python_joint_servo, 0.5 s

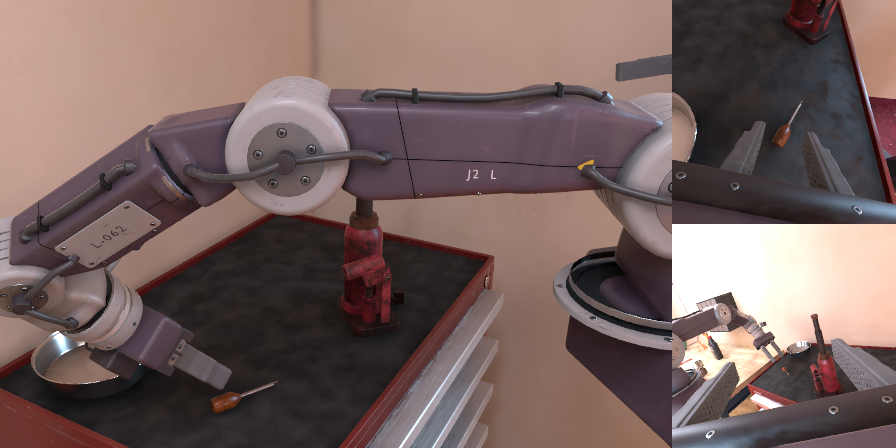R joints 24 35 112 69 97 35, 399 -74 360, 5 99 -10, 100 -6 -7, 110. L joints 71 80 44 33 86 43, 326 533 75, 38 -55 -74, -82 -58 1, 46. Torso joints 855. Camera -332 567 523, 88 -26 -39, -28 -96 1
right.servo_j([0.425, 0.606, 1.946, 1.199, 1.690, 0.615])
right.gripper.move(0.110)
left.servo_j([1.245, 1.391, 0.764, 0.573, 1.492, 0.746])
left.gripper.move(0.046)
torso.move(0.855)

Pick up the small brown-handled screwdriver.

left.servo_j([1.218, 1.443, 0.814, 0.595, 1.394, 0.708])
